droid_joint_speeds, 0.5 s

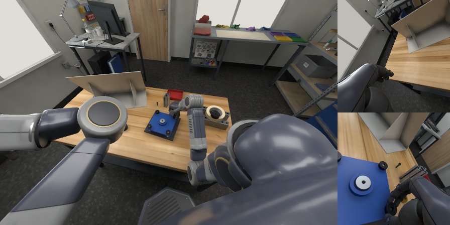R joints 8 15 16 106 13 -88 -26, 477 -296 866, -1 0 -100, 100 9 -1, 20, tips 15 27 124, 24 62 125, 6 63 125, -10 42 56, -22 41 51. L joints -38 96 64 110 -69 -99 -66, 467 275 1120, 0 0 -100, -100 -1 0, 96, tips 15 12 123, 21 -106 124, 4 -106 125, -13 -107 122, -28 -104 102. Torso joints 580. Base. Head -30 50. Camera 100 -39 1437, 56 -32 -76, -50 -87 0

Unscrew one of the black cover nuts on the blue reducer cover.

[0.40, 0.55, -0.15, -0.77, 0.64, -0.81, -1.71, 0.94, 0.000, 0.000, 0.000, 0.000, 0.000, 0.000, 0.000, 0.000, 0.000, 0.000, 0.000, 0.000, 0.000, 0.000, 0.000, 0.00, 0.00, 0.00, 0.00, 0.00, 0.00, 0.00, 0.00, 0.000, 0.000, 0.000, 0.000, 0.000, 0.000, 0.000, 0.000, 0.000, 0.000, 0.000, 0.000, 0.000, 0.000, 0.000, 0.000, 0.000, 0.000, 0.000, 0.00, 0.00]
